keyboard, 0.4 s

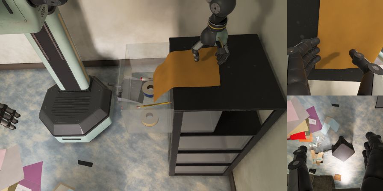R -562 622 354, 0 100 0, 100 0 -2, 126, tips 0 -75 145, 23 74 147, 0 74 147, -23 74 147. L 203 637 609, -2 100 0, -100 -2 -1, 67, tips 0 42 145, 23 -41 147, 0 -43 147, -23 -41 146. Camera 1560, -6 82 57, 100 8 0

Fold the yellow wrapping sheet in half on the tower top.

L> a49 f1 s1 e2 x1 middle 0 1 0
